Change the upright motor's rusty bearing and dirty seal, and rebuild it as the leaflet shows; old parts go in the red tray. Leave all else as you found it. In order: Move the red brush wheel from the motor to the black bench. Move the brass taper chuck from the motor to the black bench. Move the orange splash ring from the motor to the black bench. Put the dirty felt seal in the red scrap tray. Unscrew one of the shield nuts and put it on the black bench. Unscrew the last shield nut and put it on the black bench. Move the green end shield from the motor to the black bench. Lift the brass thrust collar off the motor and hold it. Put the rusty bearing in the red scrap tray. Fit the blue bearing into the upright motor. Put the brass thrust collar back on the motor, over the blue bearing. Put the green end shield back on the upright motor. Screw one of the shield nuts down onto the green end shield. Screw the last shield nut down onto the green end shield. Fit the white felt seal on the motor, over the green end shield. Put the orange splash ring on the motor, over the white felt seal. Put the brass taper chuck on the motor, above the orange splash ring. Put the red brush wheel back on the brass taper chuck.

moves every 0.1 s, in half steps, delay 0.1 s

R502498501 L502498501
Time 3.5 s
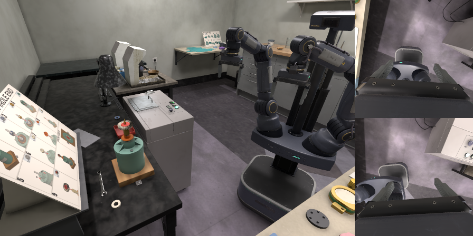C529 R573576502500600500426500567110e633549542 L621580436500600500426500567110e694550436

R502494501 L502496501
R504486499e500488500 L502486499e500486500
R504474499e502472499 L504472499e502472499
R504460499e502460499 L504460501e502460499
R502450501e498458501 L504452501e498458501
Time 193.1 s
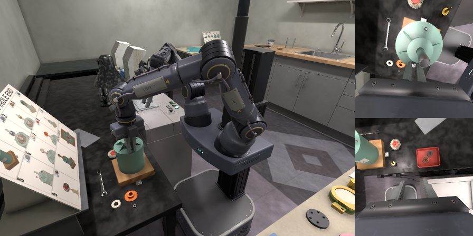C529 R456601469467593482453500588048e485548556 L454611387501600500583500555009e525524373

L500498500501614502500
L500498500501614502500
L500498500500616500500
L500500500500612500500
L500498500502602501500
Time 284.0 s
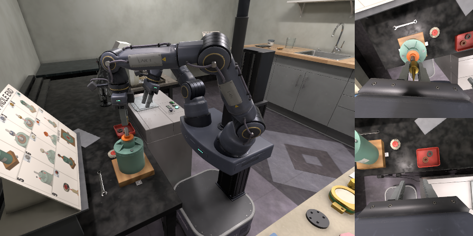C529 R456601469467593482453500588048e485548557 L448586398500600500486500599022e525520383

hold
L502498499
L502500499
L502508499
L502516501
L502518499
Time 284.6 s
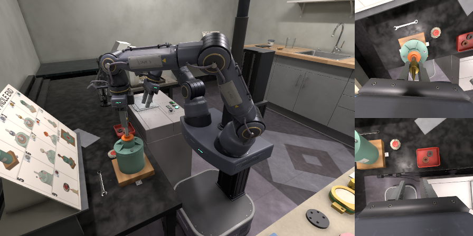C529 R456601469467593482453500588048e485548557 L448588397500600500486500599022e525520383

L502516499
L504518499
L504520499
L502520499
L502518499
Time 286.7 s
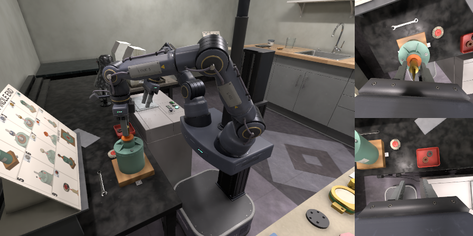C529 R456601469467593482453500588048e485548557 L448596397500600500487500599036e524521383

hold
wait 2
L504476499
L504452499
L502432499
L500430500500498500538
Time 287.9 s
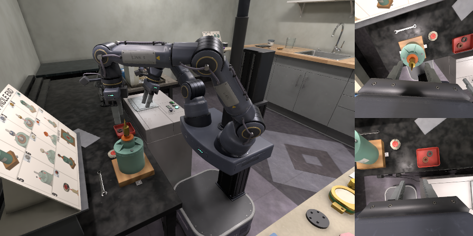C529 R456601469467593482453500588048e485548556 L442583398500600500487500599066e521522385

L441586526
L446590533
L452594539
L460596544
L467594548
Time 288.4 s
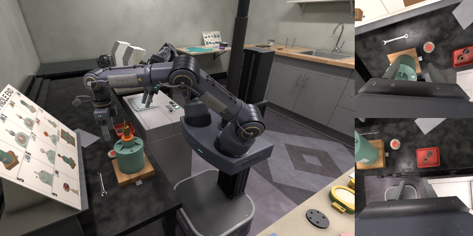C529 R456601469467593482453500588048e485548556 L427606406501600500487500599074e505536391

L475596554
L481592555
L486584551e469552525
L493574543
L497554530
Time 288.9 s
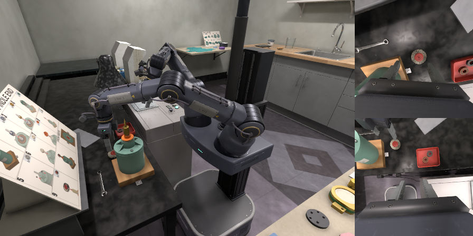C529 R456601469467593482453500588048e485548556 L421630420501600500487500599074e494550399

L501536518
L502516506
hold
hold
L502498499
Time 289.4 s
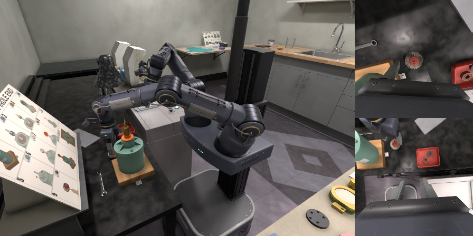C529 R456601469467593482453500588048e485548556 L420637423500600500487500599074e492555402

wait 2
L504512499
L504526501
L504534499
L502528499
L502522499
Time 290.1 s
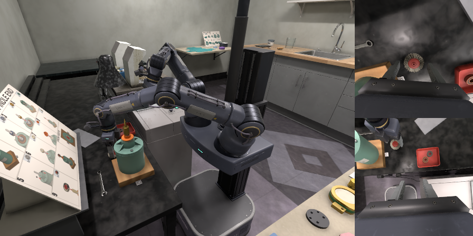C529 R456601469467593482453500588048e485548556 L420643423500600500487500599074e491557402

L502516499
L502510499
hold
hold
L504498499502500499460
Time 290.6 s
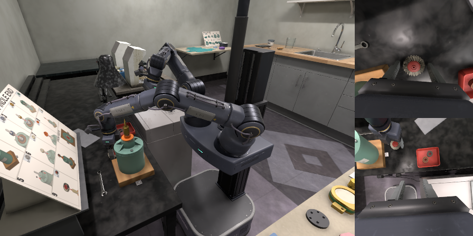C529 R456601469467593482453500588048e485548556 L420646423500600500487500599074e490559402

L504498499502500499460
L502498499500500500460
hold
hold
L502498499501500502460
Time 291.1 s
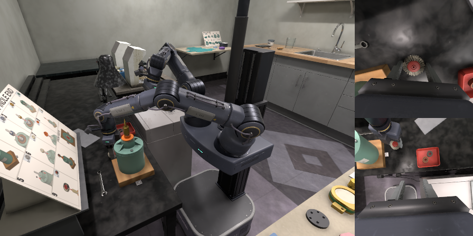C529 R456601469467593482453500588048e485548556 L420646423501600500487500599057e490559402

L502498499501500502490
L504498499500500500490
L504498499500500500490
hold
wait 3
L501478498
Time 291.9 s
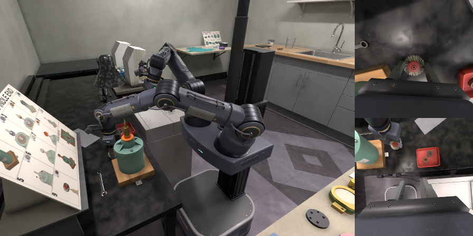C529 R456601469467593482453500588048e485548556 L420646423500600500487500599056e491559402

L503454497
L511426493
L519410487
L524398481
L527396478
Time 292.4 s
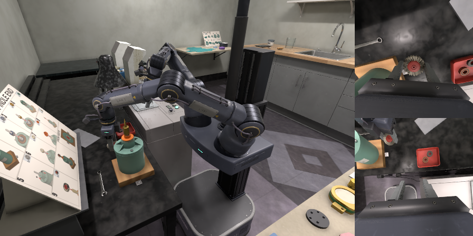C529 R456601469467593482453500588048e485548556 L423630421499600500487500599056e494550400

L528390474
L528392472
L528394472499500498500
L529394470
L530398465
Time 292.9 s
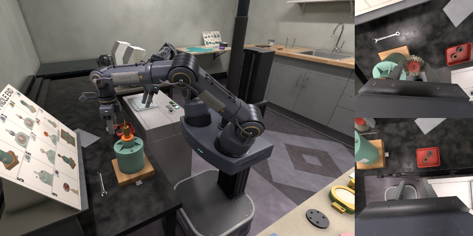C529 R456601469467593482453500588048e485548556 L429602415500600500487500599056e504536395

L533396460
L540406454
L549418452
L557444450
L560470453
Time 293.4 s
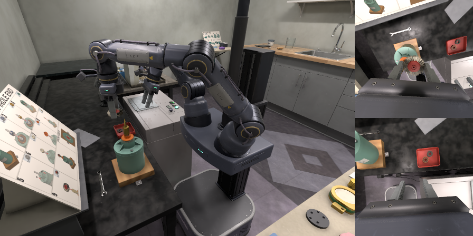C529 R456601469467593482453500588048e485548556 L440578404500600500487500599056e515525390

L549496466
L532508481
L518508491
L507502496
hold
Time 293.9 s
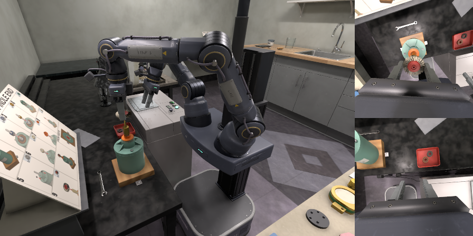C529 R456601469467593482453500588048e485548557 L449577397500600500487500599056e526519384

hold
L502508499
L500518500
L502522499
L502520499
L504522499
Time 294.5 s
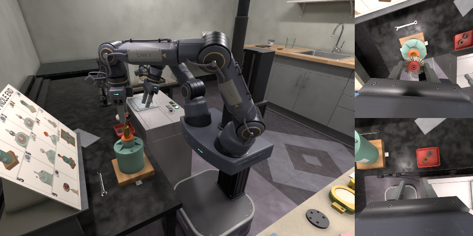C529 R456601469467593482453500588048e485548557 L448581397500600500487500599056e526519384

L504528499
L501530498
L502526499
L502522499e496506491
L502518499
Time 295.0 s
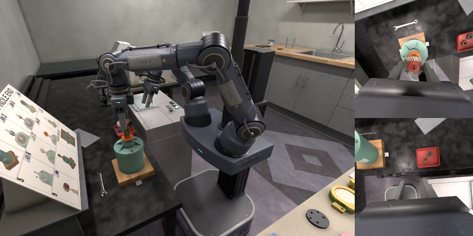C529 R456601469467593482453500588048e485548557 L448588397500600500487500599056e525520383

hold
L502506499
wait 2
L502500499
L502496499
hold
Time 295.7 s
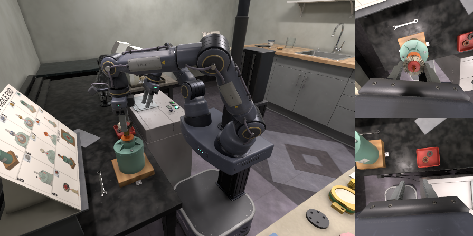C529 R456601469467593482453500588048e485548556 L448589397501600500487500599056e525521382

hold
L502496499501500502515
hold
hold
hold
hold
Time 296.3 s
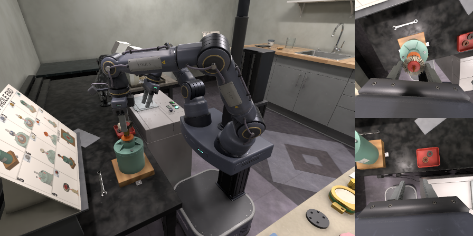C529 R456601469467593482453500588048e485548557 L448589397500600500486500599067e525520382

hold
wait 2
L504480499
L506458498
L513440495
L526434489500498500500
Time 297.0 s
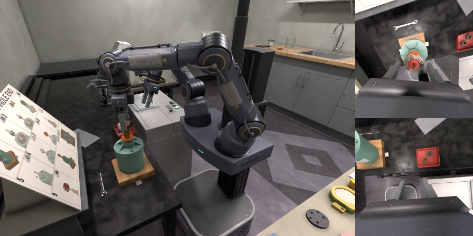C529 R456601469467593482453500588048e485548557 L449585397500600500487500599071e526520383

L550438479500496500500
L575448470499494498500
L588460465499494498500
L589468462500494500500
L589472462500494500500
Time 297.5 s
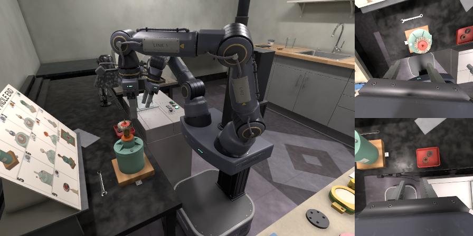C529 R456601469467593482453500588048e485548557 L463571392500600500483500599071e540513380

L589476462500494500500
L580480467
L567484472499496498500
L549488481
L532492488
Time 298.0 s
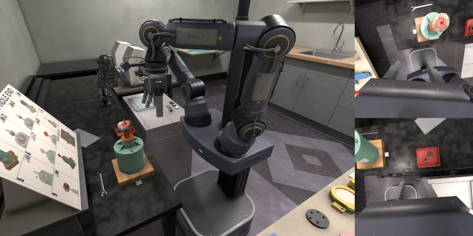C529 R456601469467593482453500588048e485548556 L484565383500600500479500598071e562509377

L517496494
hold
hold
hold
hold
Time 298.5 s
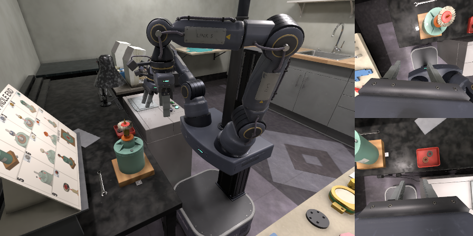C529 R456601469467593482453500588048e485548556 L488564381500600500478500598071e566509377

hold
hold
hold
hold
hold
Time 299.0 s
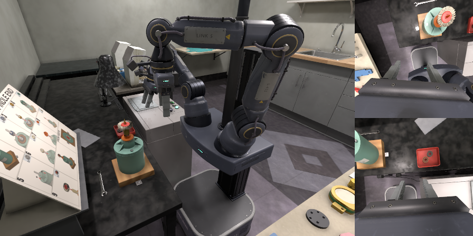C529 R456601469467593482453500588048e485548556 L488564381500600500478500598071e566509377

done
